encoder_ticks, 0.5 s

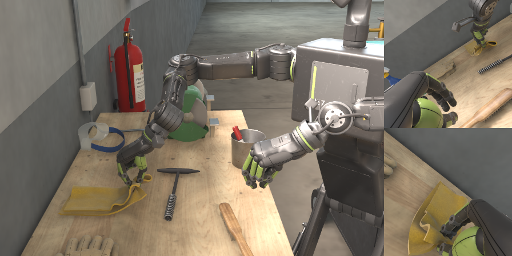R joints 85 50 -96 91 47 -82 95, 576 -345 67, 1 -3 -100, 68 -73 3, 3, tips 16 31 125, 24 49 125, 8 49 126, -10 43 56, -22 42 51. L joints 105 40 -106 109 81 -34 33, 497 25 183, 5 -23 -97, -69 70 -20, 6, tips 15 -36 125, 24 -57 125, 6 -57 125, -10 -40 66, -22 -39 60. Torso joints 475. Camera 1171 486 648, -66 -65 -38, -70 71 -2
3017,2617,952,3083,2588,1121,3126,3,16,31,125,24,49,125,8,49,126,-10,43,56,-22,42,51,3243,2508,844,3284,2973,1665,2422,6,15,-36,125,24,-57,125,6,-57,125,-10,-40,66,-22,-39,60,475

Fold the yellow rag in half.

3008,2608,908,3123,2584,1126,3197,0,16,47,120,22,43,123,5,41,122,-10,43,56,-21,42,51,3250,2508,849,3283,2986,1658,2415,6,15,-36,124,24,-57,125,6,-57,125,-10,-40,66,-21,-39,60,469
